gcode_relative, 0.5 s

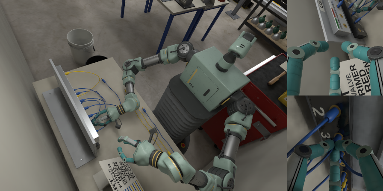R 645 -185 81, 92 -15 -36, 20 -62 76, 3, tips 0 -10 147, 7 4 147, -9 4 147. L 629 55 331, 34 -76 -55, -88 -6 -47, 26, tips 0 21 146, 19 -10 146, -18 -11 147. Base. Camera 786 192 1018, -44 -35 -83, -81 55 20

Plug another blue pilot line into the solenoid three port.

T1 G91 G1 X-58.8 Y21.9 Z34.7 A0.0 B0.0 C0.0 S26.5
T1 M100 (thumb) 0.0 -15.5 2.5
T1 M100 (index) 16.1 9.7 3.2
T1 M100 (middle) -15.8 9.3 3.4
T2 G91 G1 X0.0 Y-0.3 Z0.0 A0.0 B0.0 C0.0 S27.1
